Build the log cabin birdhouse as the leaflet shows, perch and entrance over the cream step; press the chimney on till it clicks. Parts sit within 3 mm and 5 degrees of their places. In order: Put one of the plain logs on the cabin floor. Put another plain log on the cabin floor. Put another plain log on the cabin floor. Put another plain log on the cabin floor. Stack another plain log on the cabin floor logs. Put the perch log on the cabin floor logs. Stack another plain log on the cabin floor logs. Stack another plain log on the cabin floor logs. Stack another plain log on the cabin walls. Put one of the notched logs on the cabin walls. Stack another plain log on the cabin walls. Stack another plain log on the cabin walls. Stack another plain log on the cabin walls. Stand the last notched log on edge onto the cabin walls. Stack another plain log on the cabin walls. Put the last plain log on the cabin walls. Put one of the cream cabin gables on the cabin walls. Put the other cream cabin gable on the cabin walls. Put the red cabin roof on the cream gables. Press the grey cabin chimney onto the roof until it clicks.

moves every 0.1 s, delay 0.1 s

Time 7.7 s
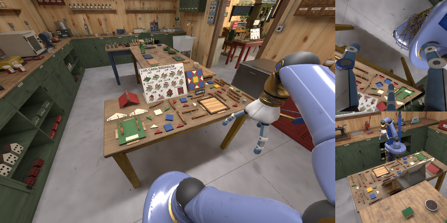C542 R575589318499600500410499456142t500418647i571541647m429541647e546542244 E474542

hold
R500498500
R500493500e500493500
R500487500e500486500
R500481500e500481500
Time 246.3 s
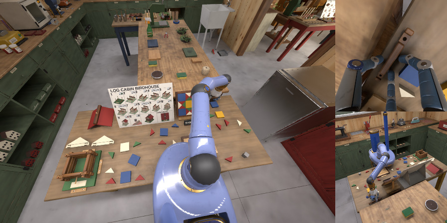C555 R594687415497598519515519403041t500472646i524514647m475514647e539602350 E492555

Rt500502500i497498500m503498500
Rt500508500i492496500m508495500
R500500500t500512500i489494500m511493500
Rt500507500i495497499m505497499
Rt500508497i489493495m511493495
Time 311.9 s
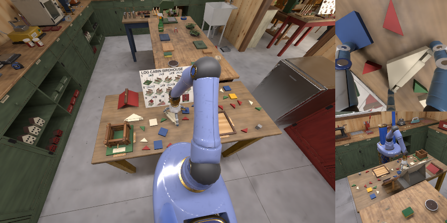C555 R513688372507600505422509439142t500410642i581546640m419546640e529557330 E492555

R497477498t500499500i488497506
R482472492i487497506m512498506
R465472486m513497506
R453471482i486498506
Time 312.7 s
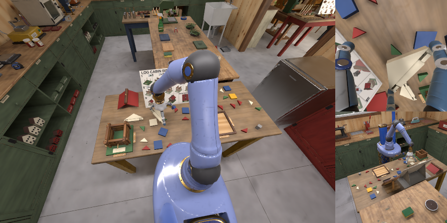C555 R486666361509599507423511437142t500409642i581545640m419545641e520545316 E492555

R446471476519482482500
R446471475525477478500i483498507m516498506
R447472476529475478500m517498506
R447475476533474481500i482497507
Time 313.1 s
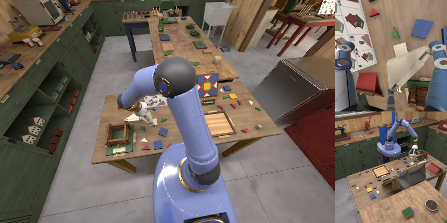C555 R463653352527587540451549428142t500409642i581546640m419545641e502542302 E492555

R446478475536474484500
R446485475539474488500i481497507m518498506
R446491475540473491500
R449495477539474495500i481497507
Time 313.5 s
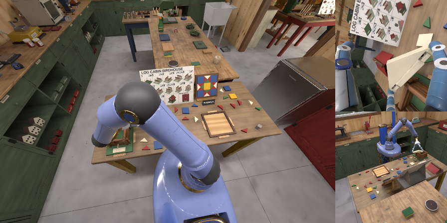C555 R443644344521553582486585449142t500409642i581546641m419545640e481548289 E492555

R455497479535476498500i480497507m519498507
R467498485526482500500m520498507
R481499492515489501500
R493500497508494500500i480497507m521497508
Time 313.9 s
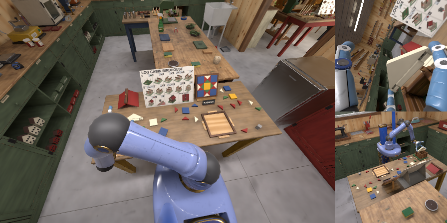C555 R422640336490505599500600495142t500409642i580545641m419546640e464562278 E492555

Ri479497507
R500501501
Rm522497508
Rm523496509
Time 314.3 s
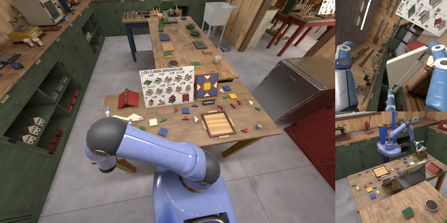C555 R421640335486500599500600500142t500409642i580545641m419546640e461565277 E492555

Ri479498507
Rm524496509
Ri478498507
Rm525496508
hold
Ri477497508m525496509
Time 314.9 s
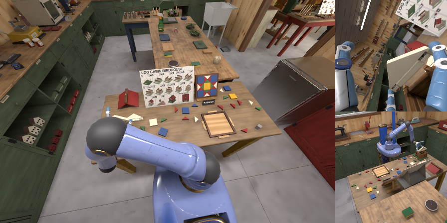C555 R421640335486500599500600500142t500409642i580546640m420546641e461565277 E492555

Rm525496508
Ri476497508
R501499500i475497508
Rm526496509
Ri474496509
hold
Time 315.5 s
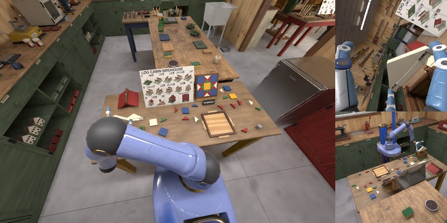C555 R421640335486500599500600500142t500409642i581546640m420546641e461565277 E492555

hold
R493508503501499500500i473496509m527496508
R486515506
R482518507501499500500
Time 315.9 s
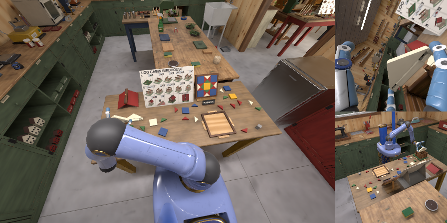C555 R419642336485499599500600501142t500409642i581546640m420545641e460567277 E492555

R484517507i472496509m527496508
R490514505500498500500
R496512502i471495510
R499510500m528496509
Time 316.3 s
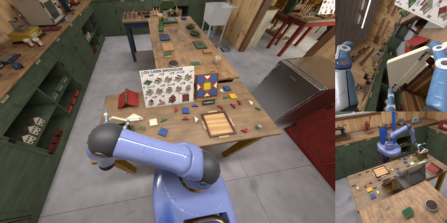C555 R413649339484499599500600501142t500409642i581546640m420545641e456575278 E492555

R500508500i470495510
R500508500
R500507500m529496509
R500504500i470495510
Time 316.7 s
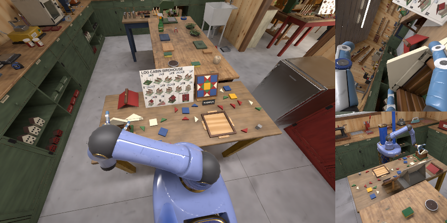C555 R413653339484499599500600501142t500409642i580546641m420546641e454578278 E492555

hold
Ri469495509m530496509
hold
Rm531495509
Ri469495509
Ri468495509
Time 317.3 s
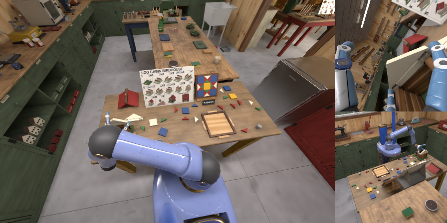C555 R413654339484499599500600501142t500409642i580545641m420545641e454579278 E492555

Rm532496509
hold
Rm533496509
hold
Rt500498498i470497507m531497508
Rt500492494i476500505m525501505
Rt500487490i484504503m517505503
Ri486505502m515506502
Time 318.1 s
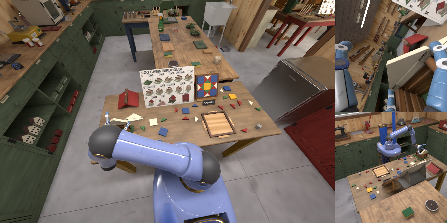C555 R413654339484499599500600501142t500404638i580546640m420546640e454579278 E492555

R501501499500500500500i488505502m512506502
Ri490505502m510506502
R500502499i493505501m508505501
Ri495505501m506505501
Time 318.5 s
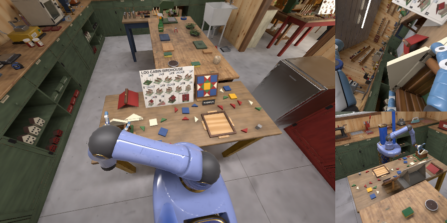C555 R413653339484498599499600502142t500396631i580549638m419550638e454579278 E492555

Ri497505500m505505501
Ri498505500m503505500
Ri499505499m502505499
Ri502503499m499503499
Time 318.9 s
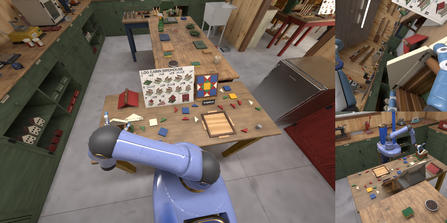C555 R413654339484499599499600501142t500396631i581553636m419553637e454579278 E492555

Ri503501498m497502498
Ri504500498m496501498
Ri504500498m495501497
Ri503502498m496503497
R500499499i503501498m496502497
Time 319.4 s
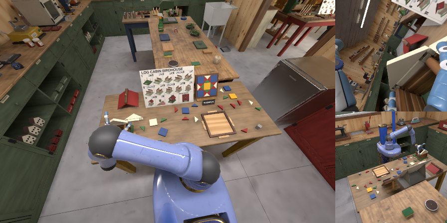C555 R413654339484499599500600501142t500396631i586554634m415554635e454579278 E492555

R500492499i503501498m496502497
R501485500i503500498
R501483500i502497499m498497499
R500485500i501497500m499496500
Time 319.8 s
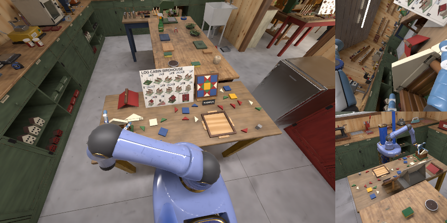C555 R413650339484499599500600501142t500396631i590555632m410556632e455576278 E492555

R500491500
hold
R500499500
hold
R500497500t500504503i497498502m503498502
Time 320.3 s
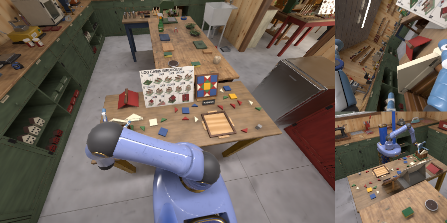C555 R413646339484499599500600501142t500396631i590552632m411552633e457573278 E492555

R500483500t500510508i492495506m508495506
R502468501499503500500t500513510i489494509m511494509
R510465502494514500500t500512509i490494508m510494509
R518471503488527501500t500512508i489494508m510494508e515480509
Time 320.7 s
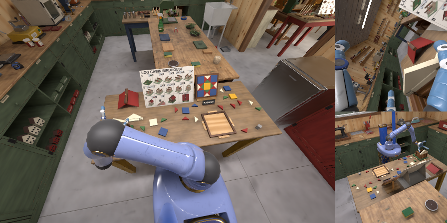C555 R413639339485499599500600501142t500405639i584548638m418548638e460567277 E492555

R524484504482536503500t500511505i489493506m512493505
R529495505480542505500t500510502i489493504m514492503
R530501506480544507500t500508501i491494502
R531503507481544510500t500504500i491495501m509495500
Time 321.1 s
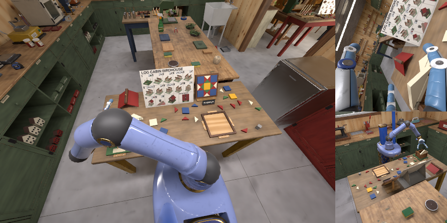C555 R424632340532522592491597480142t500420647i570540646m432539646e464563283 E492555

R532507507483545514500t500502500i489494500m510494500
R531511508486545516500t500504500i490494500m511494500
R529513510489544518500t500509500i490494500m511494500
R527514511491544520500t500511500i490494500m511494500
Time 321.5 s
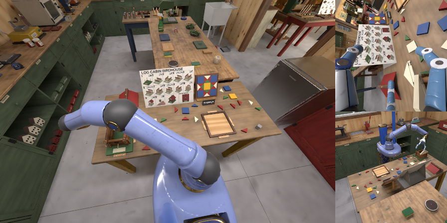C555 R439636342572551547456586474120t500425647i557533647m445532646e465568296 E492555

R519514514495544521500t500510500i489494500m509495500
R509514518498545521500t500509500i496498500m504497500
R498514522502545521500t500509500i496498500m503498500
R491514525505545521500t500509500i497498500
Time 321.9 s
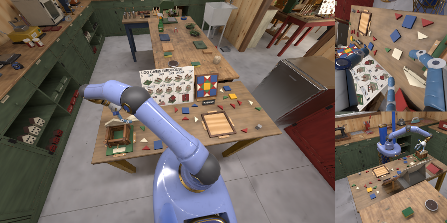C555 R446642346566575495425566508095t500439647i546527647m456526646e473570311 E492555

R486516526508544520500t500505500i499500500m501500500
R482520526511544518500t500506500i488493499m512493499
R481532526515544516500t500499500i499499500m500499500
R481545525517544513500t500503500i501500500m498501500
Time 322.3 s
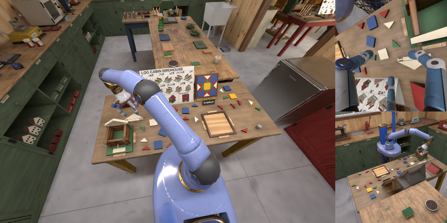C555 R439650356530591473434540563083t500448647i542524647m460524646e480573321 E492555

R482549522516540510500
R484546519515534508500
R490533511510521505500
R497519503
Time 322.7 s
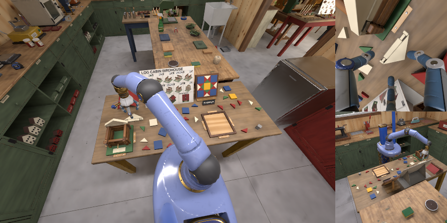C555 R431670365504599486478515597082t500450647i543524647m458524646e481574323 E492555

R500510501
R500505501
R500501500501500500500
hold
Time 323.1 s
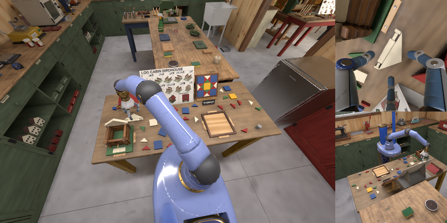C555 R430675367501599489484511598082t500451647i543524647m458524646e480575323 E492555

R500500500
hold
hold
hold
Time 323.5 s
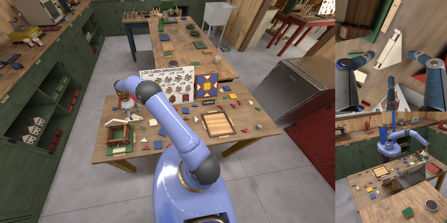C555 R430675367502599490485510598082t500451647i543524647m458524646e480575323 E492555

R501510500
R502521501500501500500
R502523501
R501520500
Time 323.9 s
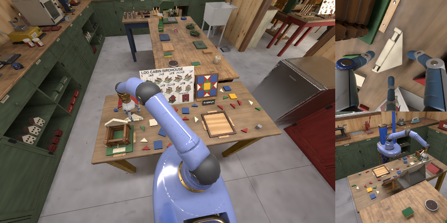C555 R430681367502599490485511598083t500451647i543524647m458524646e479577324 E492555

R501517500
R500515500
R500508500
hold
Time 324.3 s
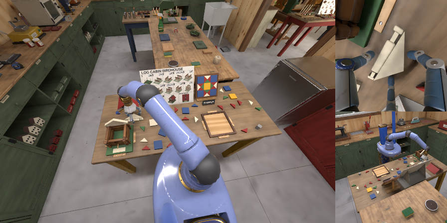C555 R430688367502599490485511598082t500451647i543524646m458524646e478582325 E492555

hold
Rt500506499i495498500m505497500
Rt500511499i490495500m509495500
Rt500508499i489494499m511494499
Rt500519496i475486493m525486493
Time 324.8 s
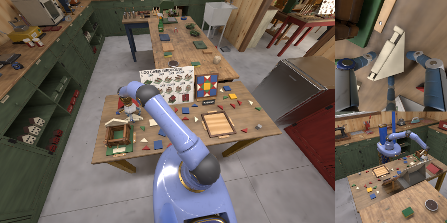C555 R430688367502599490485510598073t500456646i539522646m462522646e478582325 E492555

R500500500t500529490i465479483m535480483
Ri469481486m530481486
Rt500524493i477483490m522483490
Rt500520495i482485493m517485493
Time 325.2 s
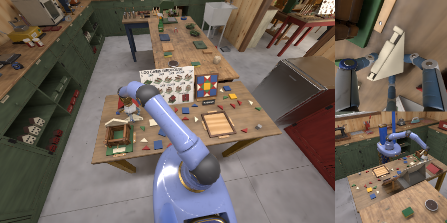C555 R430688367502599490485510598059t500459646i530520645m470520645e478582325 E492555

Rt500518495i485486494m514486494
Rt500517496i487487495m512487495
Rt500516496i488488496m511488496
R500492500t500515496i489488496m510488496
R501477500i490488496
R512469498m509488496
R530469494t500519496i488487496m511487496
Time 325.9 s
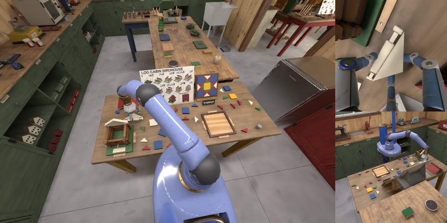C555 R430684367502599490485510598061t500458646i531519646m469518645e479579324 E492555

R547478492t500520495i487486495m512486495
R557490490t500519495
R562499489499493500500t500518496i488486495
R564502489500481499500i489486495m511486496
